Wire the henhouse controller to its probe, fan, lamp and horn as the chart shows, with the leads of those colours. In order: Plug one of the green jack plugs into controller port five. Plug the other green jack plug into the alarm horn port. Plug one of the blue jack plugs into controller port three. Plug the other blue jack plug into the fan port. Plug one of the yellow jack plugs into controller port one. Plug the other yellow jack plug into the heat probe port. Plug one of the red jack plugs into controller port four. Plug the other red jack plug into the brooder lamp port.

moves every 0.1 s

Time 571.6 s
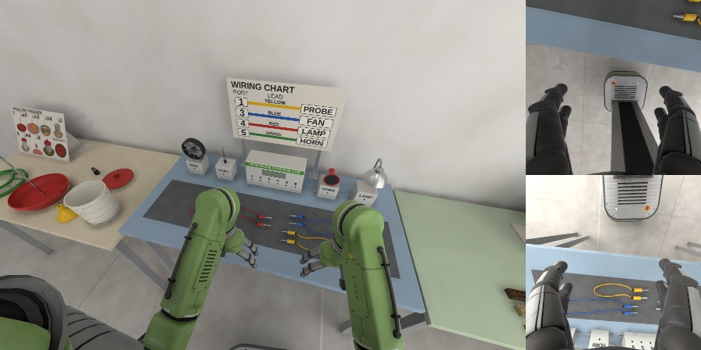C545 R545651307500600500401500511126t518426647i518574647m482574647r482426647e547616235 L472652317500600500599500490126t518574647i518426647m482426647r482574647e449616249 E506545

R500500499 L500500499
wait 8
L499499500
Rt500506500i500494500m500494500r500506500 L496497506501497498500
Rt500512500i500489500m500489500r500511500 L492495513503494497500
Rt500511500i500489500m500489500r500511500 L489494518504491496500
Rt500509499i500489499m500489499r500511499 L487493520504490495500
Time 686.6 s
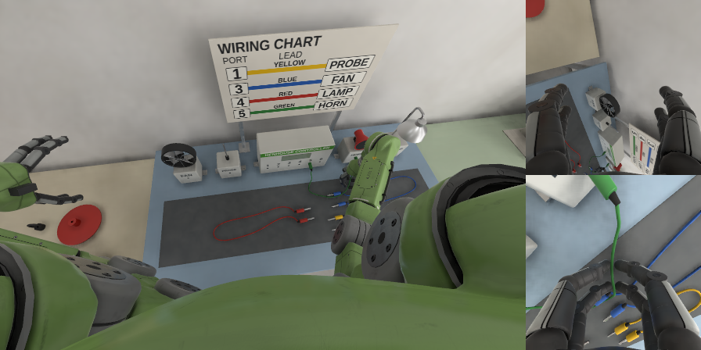C563 R585686339500600500588500452003t519490646i518509646m482509646r482491647e551619270 L374607308500571571503429571126t518574647i518426647m482426647r482574647e424619247 E491563

R497483499500503500500
R495482498500507500500
R493483497500512500500
R492485497500515500500
R492488498499516501500
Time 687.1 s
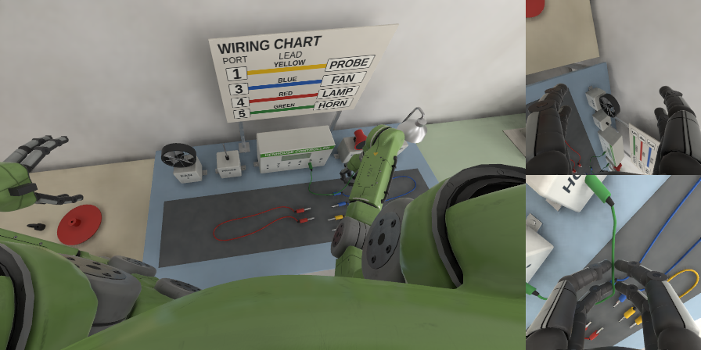C563 R582678338501600500579500439003t519490647i518510647m482509646r482491647e550617268 L374607308500571571503429571126t518574647i518426647m482426647r482574647e424619247 E491563

R492489498499517501500
R491491498500517500500
R489492498500516500500
R489494498500516500500
R488494498500515500500
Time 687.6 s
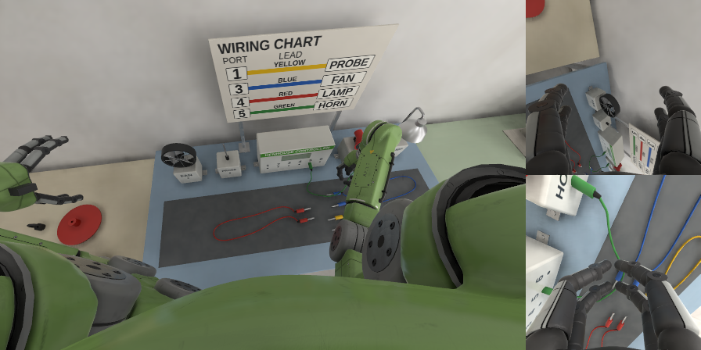C563 R577673338500600500558500419003t519490646i518510647m482510647r482490647e548617266 L374607308500571571503429571126t518574647i518426647m482426647r482574647e424619247 E491563

R487496498500514501500
R487497498500512501500
R488498499500510500500
R489498499500507500500
hold
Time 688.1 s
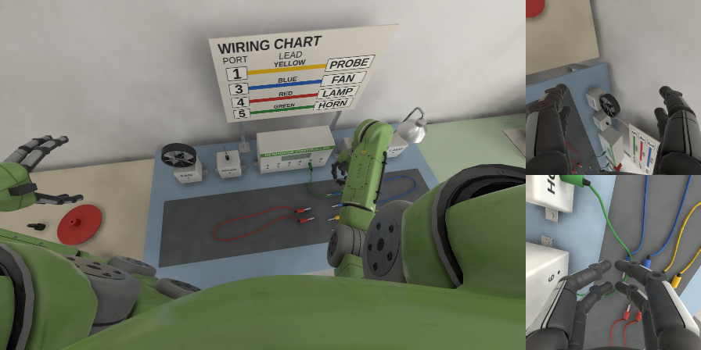C563 R570672337500600500541500409003t519490647i518510647m482510647r482490647e547618264 L374607308500571571503429571126t518574647i518426647m482426647r482574647e424619247 E491563

R498499499
R500500499
hold
R502500499t500497500i500503500m500503500r500497500
R510500497500501499500t500492500i500509500m500509500r500491500
R519500495501503498500t500488500i500512500m500512500r500488500
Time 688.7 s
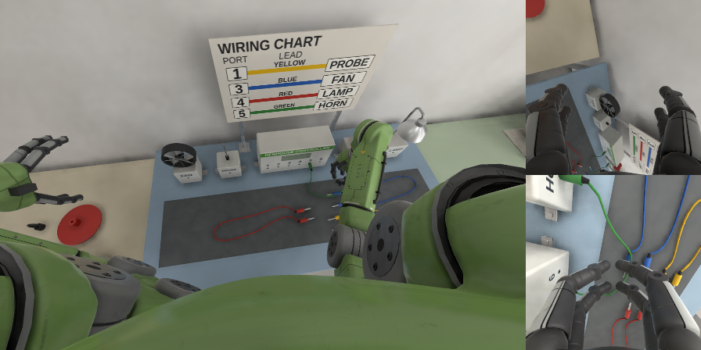C563 R571672337501600500540500408009t519487647i518512647m482512647r482488647e547618264 L374607308500571571503429571126t518574647i518426647m482426647r482574647e424619247 E491563

R526501494501505496500r500490500
R530503493502507494500i500506500m500506500
R532507494502509493500
R531510494502509493500
R526512494502508493500
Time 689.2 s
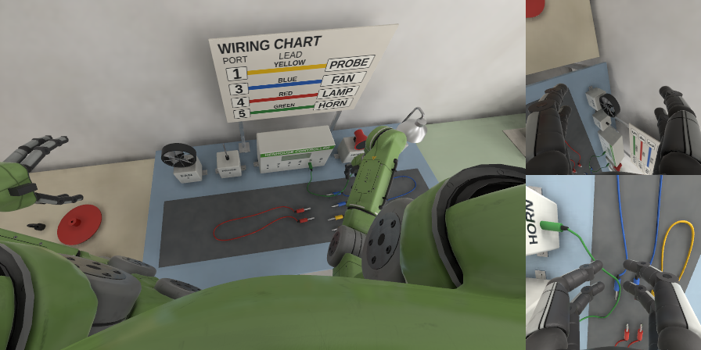C563 R586675335510599502527500404028t519478646i518522647m482522647r482478647e548620264 L374607308500571571503429571126t518574647i518426647m482426647r482574647e424619247 E491563

R520512494502506494500
R512508496
hold
hold
hold
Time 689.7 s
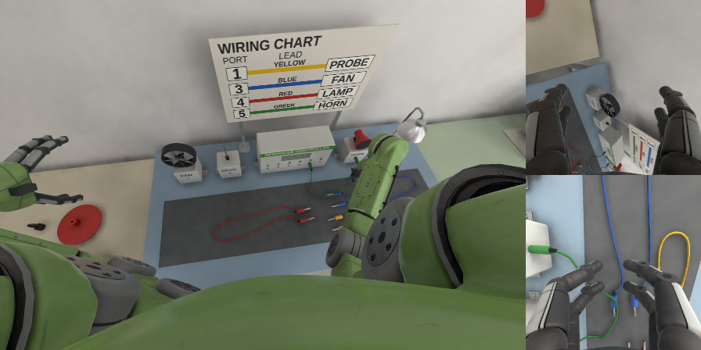C563 R592678333515599503522500402028t519478646i518522647m482522647r482478647e548622263 L374607308500571571503429571126t518574647i518426647m482426647r482574647e424619247 E491563

R501507498
R503515497
R502519497
R500519497
R499517497
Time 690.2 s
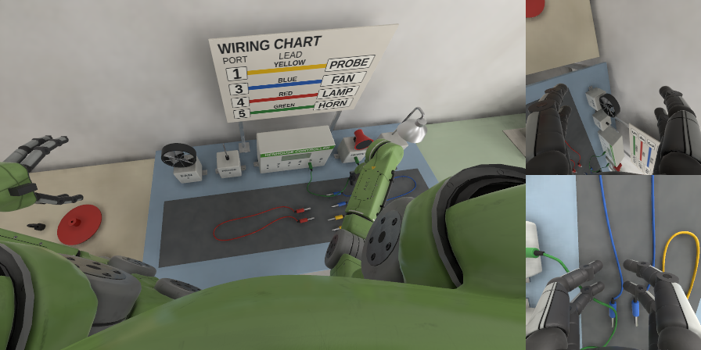C563 R592685332515599503522500403028t519478646i518522647m482522647r482478647e547624262 L374607308500571571503429571126t518574647i518426647m482426647r482574647e424619247 E491563

R498514497
R495509498
R492505498
R489502497
R487501496
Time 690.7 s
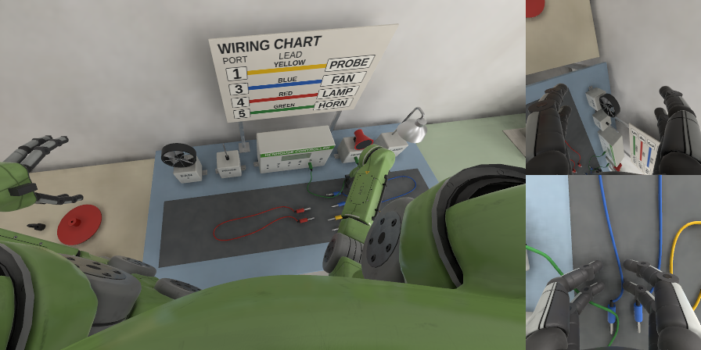C563 R590690332515599503522500403028t519478646i518522647m482522647r482478647e546626260 L374607308500571571503429571126t518574647i518426647m482426647r482574647e424619247 E491563

R487500497
R487500499
R486501499
R486501499
R488500498
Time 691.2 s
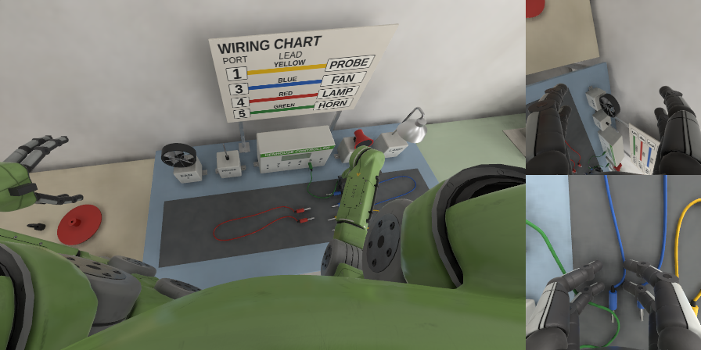C563 R583690331515599503522500402028t519478646i518522647m482522647r482478647e545626257 L374607308500571571503429571126t518574647i518426647m482426647r482574647e424619247 E491563

R490500498
R493500498r500499500
R495500498
hold
hold
